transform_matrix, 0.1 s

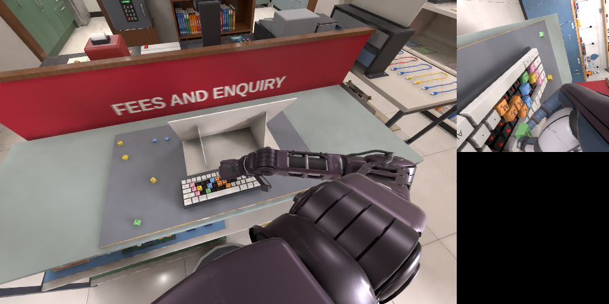R 362 -203 73, 47 -16 -87, 32 95 0, 5, tips 13 27 105, 13 51 106, 5 38 55, -8 35 49, -18 34 44. Base. Head -34 54. Camera 111 -43 625, 49 -32 -81, -55 -83 0
matrix: -0.821 0.321 0.472 0.362 0.276 0.947 -0.164 -0.203 -0.500 -0.005 -0.866 0.073; gripper: 0.005; thumb: 0.013 0.027 0.105; index: 0.013 0.051 0.106; middle: 0.005 0.038 0.055; ring: -0.008 0.035 0.049; little: -0.018 0.034 0.044
base: 0.000 0.000 0.000
head: -0.586 0.948

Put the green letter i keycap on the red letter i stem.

matrix: -0.822 0.318 0.472 0.364 0.274 0.948 -0.161 -0.202 -0.498 -0.003 -0.867 0.072; gripper: 0.000; thumb: 0.014 0.036 0.102; index: 0.015 0.042 0.103; ring: -0.008 0.035 0.048
